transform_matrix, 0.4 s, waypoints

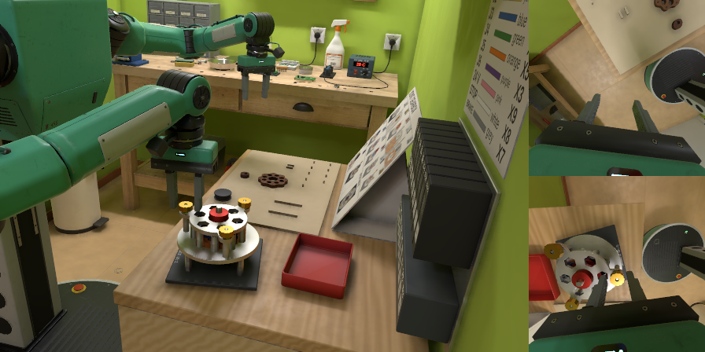R 490 -200 120, 0 1 -100, -100 -8 0, 36. L 470 429 184, 0 0 -100, -70 -71 0, 60. Camera 766 -878 503, -17 90 -41, 98 21 6
right matrix: 0.078 -0.997 0.004 0.490 -0.997 -0.078 0.009 -0.200 -0.008 -0.005 -1.000 0.120; gripper: 0.036
left matrix: 0.710 -0.705 -0.003 0.470 -0.705 -0.710 0.001 0.429 -0.003 0.001 -1.000 0.184; gripper: 0.060

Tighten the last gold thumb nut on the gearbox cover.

right matrix: 0.069 -0.998 0.005 0.490 -0.998 -0.068 0.009 -0.200 -0.009 -0.006 -1.000 0.120; gripper: 0.034
left matrix: 0.702 -0.713 -0.001 0.470 -0.713 -0.702 0.004 0.429 -0.003 -0.002 -1.000 0.184
